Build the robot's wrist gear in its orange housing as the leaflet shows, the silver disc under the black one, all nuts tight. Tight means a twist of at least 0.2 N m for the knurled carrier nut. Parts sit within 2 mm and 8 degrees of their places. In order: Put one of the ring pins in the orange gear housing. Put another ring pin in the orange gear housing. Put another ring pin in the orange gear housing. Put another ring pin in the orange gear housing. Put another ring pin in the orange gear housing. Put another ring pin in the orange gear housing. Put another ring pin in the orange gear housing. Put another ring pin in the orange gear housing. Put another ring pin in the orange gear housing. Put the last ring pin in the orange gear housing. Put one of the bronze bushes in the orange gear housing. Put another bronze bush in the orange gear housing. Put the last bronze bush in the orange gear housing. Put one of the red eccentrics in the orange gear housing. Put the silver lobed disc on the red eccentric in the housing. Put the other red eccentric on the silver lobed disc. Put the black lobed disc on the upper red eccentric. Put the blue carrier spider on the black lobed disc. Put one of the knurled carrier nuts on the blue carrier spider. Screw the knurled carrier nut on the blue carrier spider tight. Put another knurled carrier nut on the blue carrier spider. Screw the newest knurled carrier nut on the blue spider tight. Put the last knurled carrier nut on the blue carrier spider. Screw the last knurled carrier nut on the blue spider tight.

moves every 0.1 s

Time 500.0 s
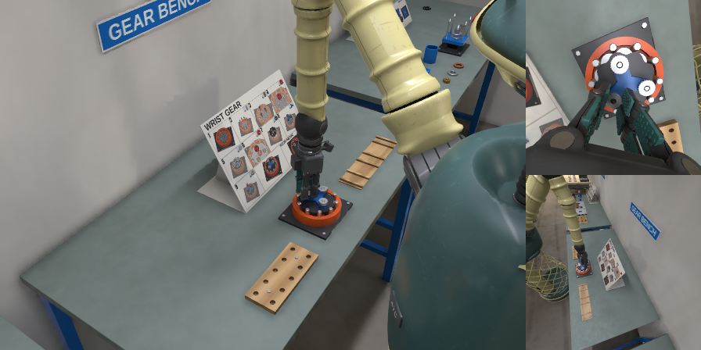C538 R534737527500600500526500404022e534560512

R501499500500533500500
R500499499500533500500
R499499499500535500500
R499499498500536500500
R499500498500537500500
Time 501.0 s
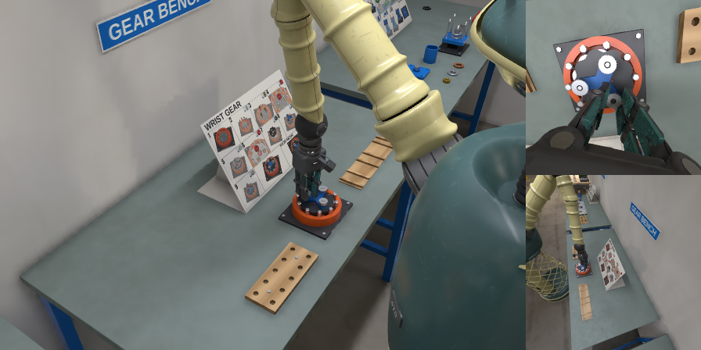C538 R534737527500600500411500455022e517563500

R500499499500537500500
R500499499500538501500
R500499499500538501500
R500499499500535500500
R500499499500522500500
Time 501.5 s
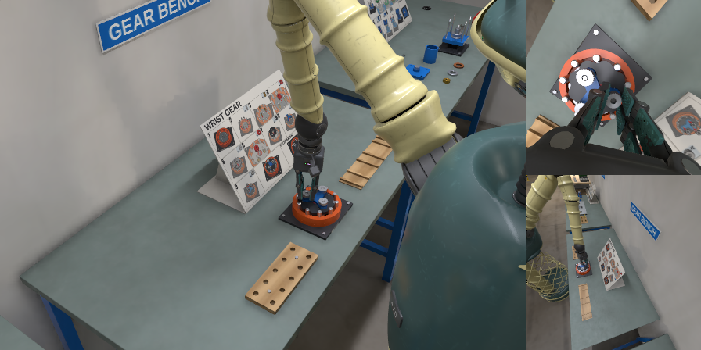C538 R534737526500600501403500524022e514564498

R500499499500508501500
hold
R500499499500500500500
hold
hold
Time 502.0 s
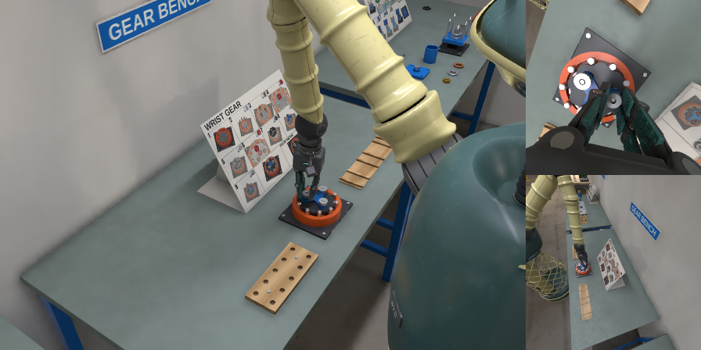C538 R534737526500600501405500531022e514564499

R500499499500500500515
R500499499500500500513
hold
hold
R501500500
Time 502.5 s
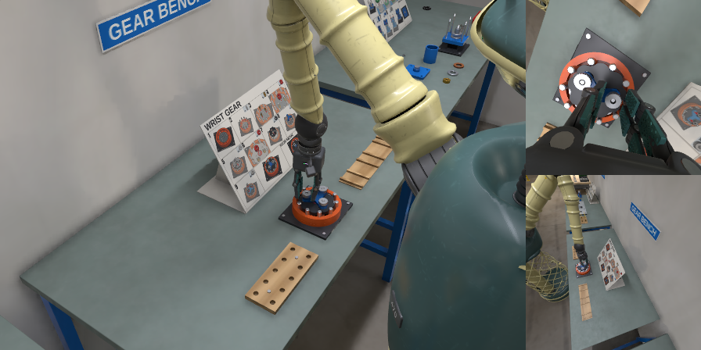C538 R534737526500600501405500531035e514564499

hold
hold
hold
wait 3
R500500500500494500500
R500500500500482500500
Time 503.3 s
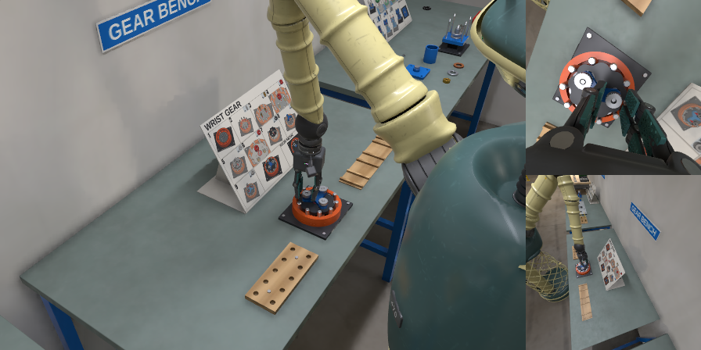C538 R535737526500600500404500527035e514564499

R500499499500473500500
R500499499500470500500
R500500500500469500500
R500500500500470500500
R500500500500470500500
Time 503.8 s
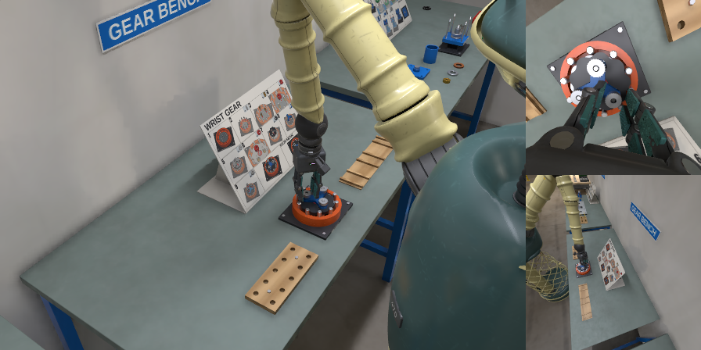C538 R534737527500600500404500473035e518563501

R500499499501470500500
R500499499501469500500
R501499499500469500500
R500500499500469500500
R500500499500470500500
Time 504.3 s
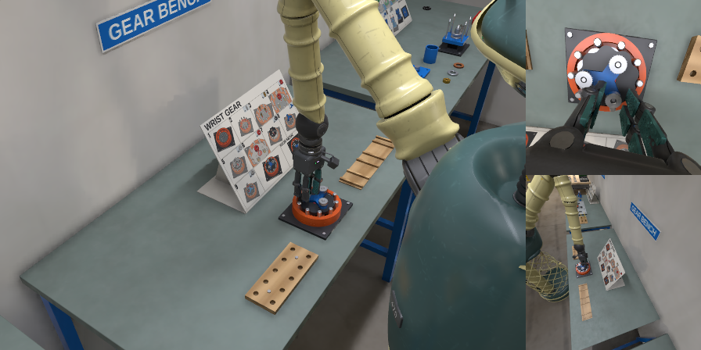C538 R534737526499600501435500424035e523561505

R501500500500470500500
R500499500500470500500
R499499499500470500500
R500500499500470499500
R501500500500470500500
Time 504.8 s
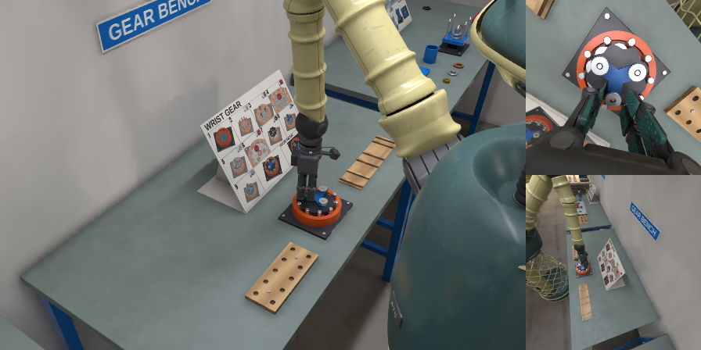C538 R534737527500600500487500401035e527561508

R500500500500470500500
R500500500500470500500
R500499499501470500500
R500499498501470500500
R501499499500470500500
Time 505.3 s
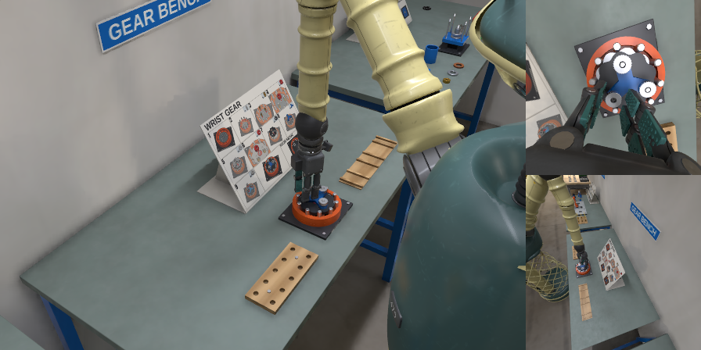C538 R534737527499600501544501410035e538560514

R500500500500470500500
R499500499500470499500
R500500499500470499500
R500499499500470500500
R500499499500470500500
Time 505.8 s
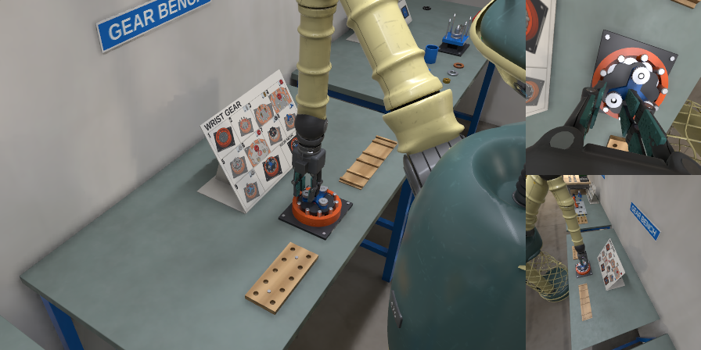C538 R534737526500600500586500449035e538560514

R501500500500476500500
R500500500500488500500
hold
hold
hold
hold
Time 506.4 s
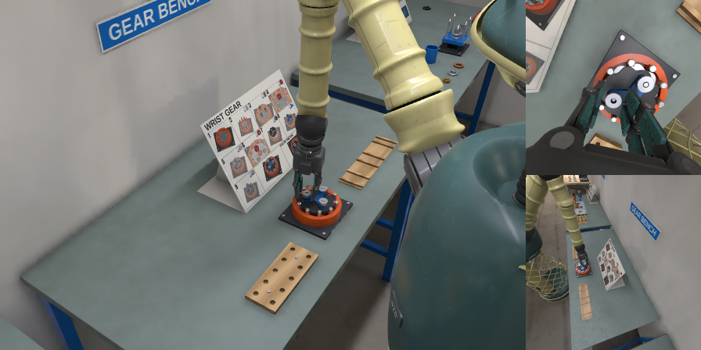C538 R534737527500600500595500469035e539560515

hold
hold
R500500500500500500465
hold
R500499499
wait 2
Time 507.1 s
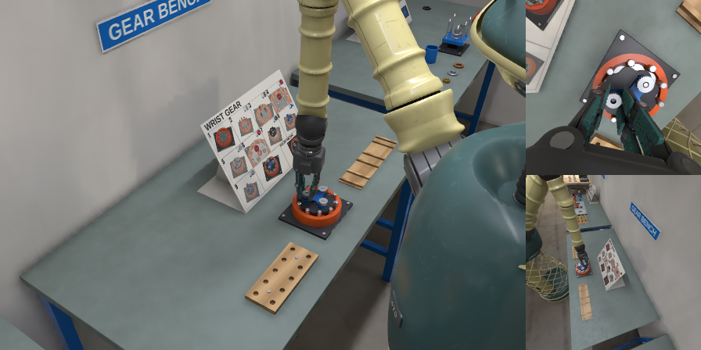C538 R534737527500600500595500469022e538560515

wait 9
R500499500
hold
hold
hold
hold
hold
R500499499500506500500
R500499499500520500500
R500499499500530500500
R500499499500533500500
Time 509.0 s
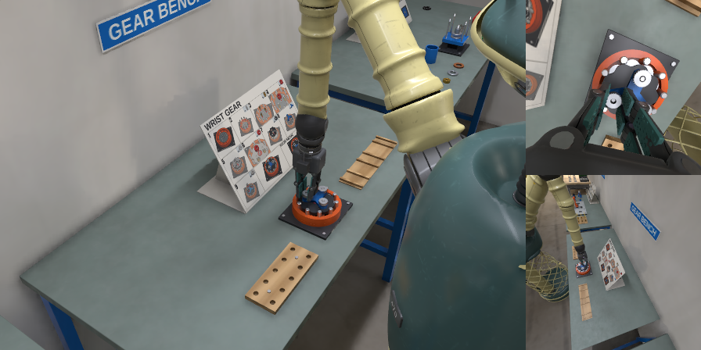C538 R534737527500600500584500446022e538560515

R500499499500534500500
R500499499500534500500
R500499499500533500500
R501499499500533500500
R501499499500534500500
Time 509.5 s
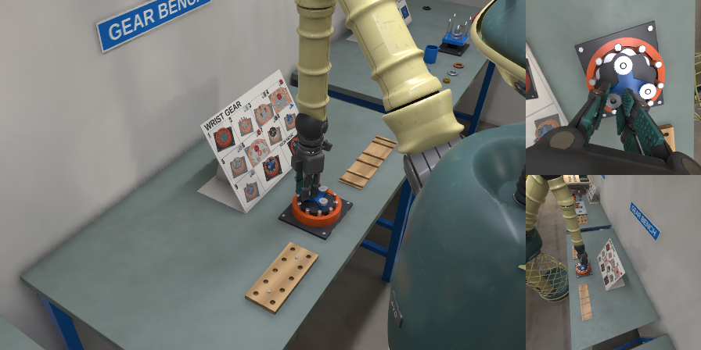C538 R534737527500600500535500406022e536560513

R500499499500534500500
R500499499500534500500
R500499499500536500500
R500499499500538500500
R500499499500539500500
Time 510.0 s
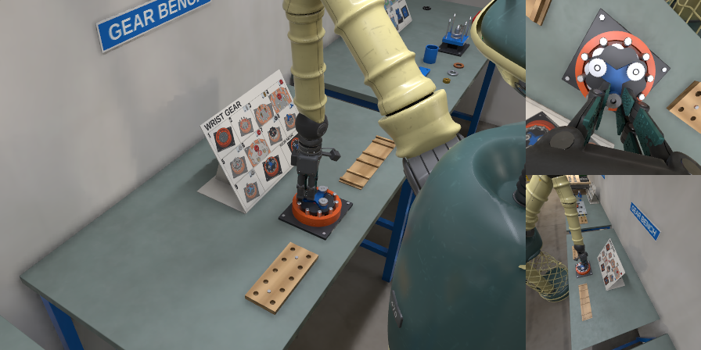C538 R534737527500600500467500406022e525561506

R501499499500539500500
R501499499500540500500
R501499499500539500500
R500499499500539500500
R500499499500539500500
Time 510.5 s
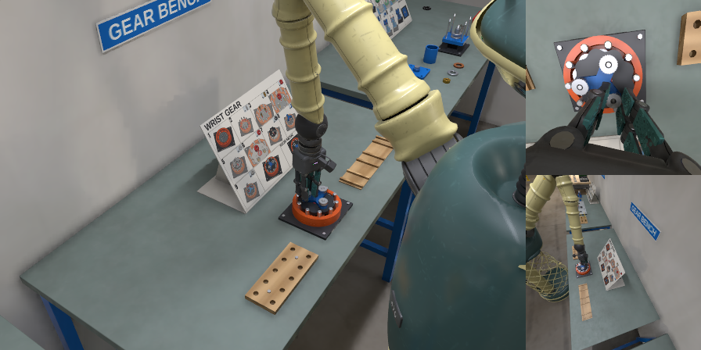C538 R534737527500600500412500453022e518563501

R500499499500539500500
R500499499500539501500
R500499499500540501500
R500499499500537500500
R500499499500523500500
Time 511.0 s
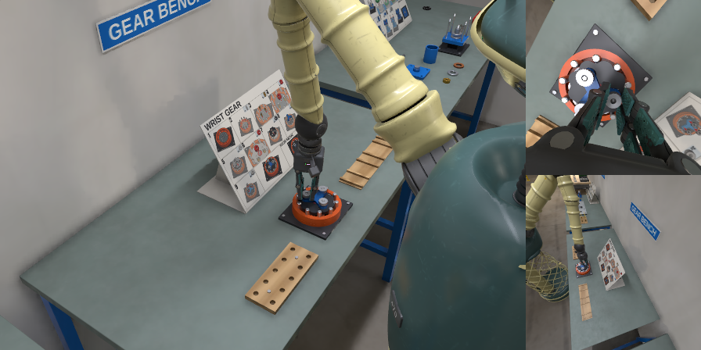C538 R534737526500600500403500524022e515564499

hold
hold
hold
R500499499500500500514
R500499499500500500513
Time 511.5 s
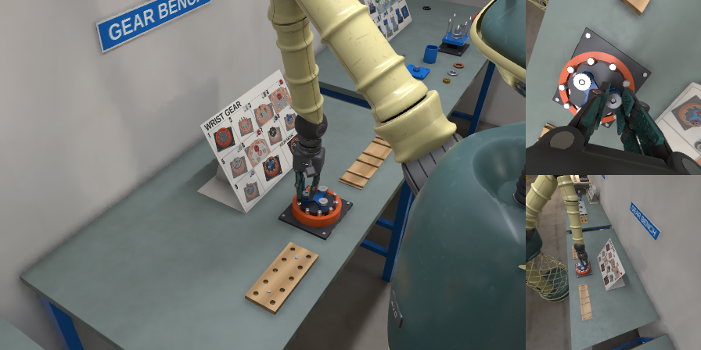C538 R534737526500600500405500531028e515564499

hold
hold
hold
hold
R500500500
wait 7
R500500499500493500500
R501500499500481500500
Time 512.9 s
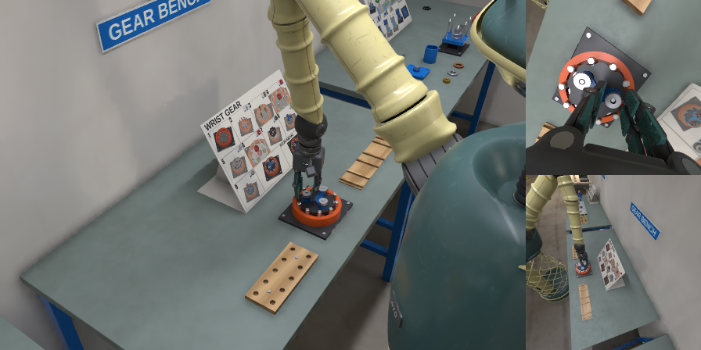C538 R534737526500600500404500527035e515564500

R501499500500473500500
R500499500500469500500
R500500499500469500500
R500500499500470500500
R500499500500470500500
